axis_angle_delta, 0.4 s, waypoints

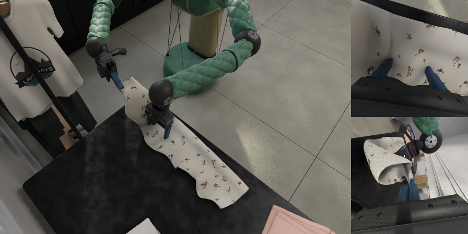R 1003 406 988, 23 95 -23, 5 22 97, 5. L 987 585 851, 14 0 -99, 0 100 0, 86. Camera 1302 955 1680, -41 -36 -84, -68 74 2

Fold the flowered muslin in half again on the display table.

right position: 0.3 -4.6 -5.1; rotation: 0.65 0.74 -0.16 0.1; gripper: 0.0
left position: 0.0 -0.1 -0.2; rotation: 0.88 0.44 -0.21 0.1
